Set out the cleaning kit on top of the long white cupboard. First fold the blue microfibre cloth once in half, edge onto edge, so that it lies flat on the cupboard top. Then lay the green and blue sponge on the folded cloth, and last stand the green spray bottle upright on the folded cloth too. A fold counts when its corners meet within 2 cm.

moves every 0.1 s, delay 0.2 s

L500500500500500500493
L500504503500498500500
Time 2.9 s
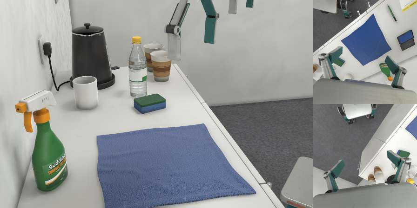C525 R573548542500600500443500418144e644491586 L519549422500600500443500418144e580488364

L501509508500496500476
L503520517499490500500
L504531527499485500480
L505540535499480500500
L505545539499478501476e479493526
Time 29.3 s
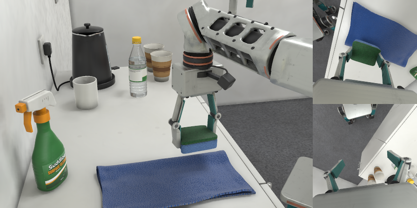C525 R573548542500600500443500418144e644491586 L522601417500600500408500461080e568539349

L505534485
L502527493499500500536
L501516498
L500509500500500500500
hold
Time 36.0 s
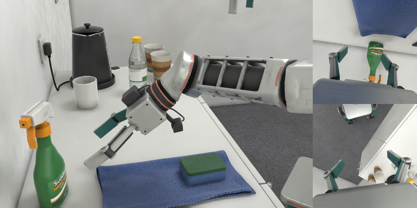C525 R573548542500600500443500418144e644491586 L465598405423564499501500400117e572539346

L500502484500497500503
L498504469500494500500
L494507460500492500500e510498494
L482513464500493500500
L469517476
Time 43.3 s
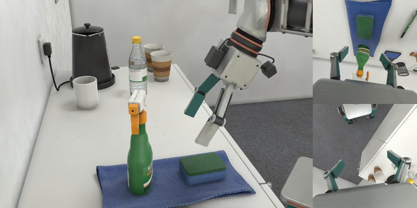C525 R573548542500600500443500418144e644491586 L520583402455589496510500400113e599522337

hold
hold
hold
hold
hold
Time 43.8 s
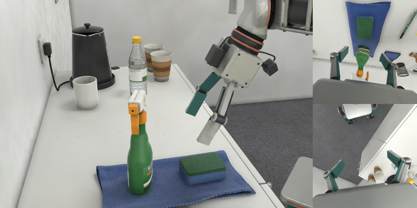C525 R573548542500600500443500418144e644491586 L520583402456590496510500400113e599522337

hold
hold
hold
hold
hold
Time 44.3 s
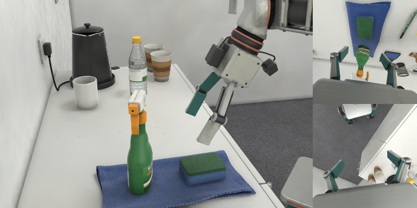C525 R573548542500600500443500418144e644491586 L520583402456590496510500400113e599522337

done
